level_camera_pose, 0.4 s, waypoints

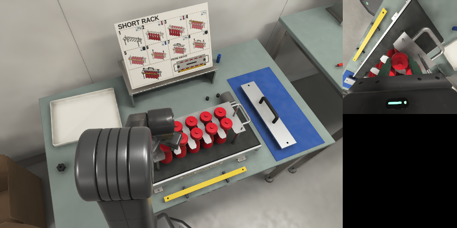R -7 854 361, 5 99 10, -93 1 37, 48. Base. Camera 1082, 1 87 50, 100 -1 0
R498713340505599510407501537048 B500500500

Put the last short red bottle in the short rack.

R498714341504599510407500536038
